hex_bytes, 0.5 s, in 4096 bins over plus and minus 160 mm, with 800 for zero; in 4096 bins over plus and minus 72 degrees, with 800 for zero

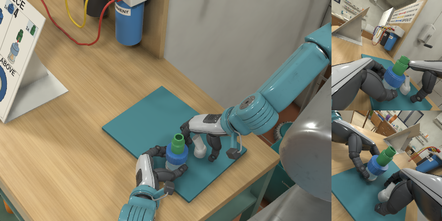R 157 964 740, 0 100 0, -82 -1 57, 55, tips 15 11 125, 21 81 125, 4 81 125. L 96 954 698, 74 34 58, 61 0 -79, 35, tips 16 -19 125, 22 -68 125, 4 -71 125. Base. Camera 993, 6 74 67, 100 -8 0

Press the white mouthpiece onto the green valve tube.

80080080080080080098A8038508007FF791801801790801800800800800800800CAC800800800800800800800800800800800800
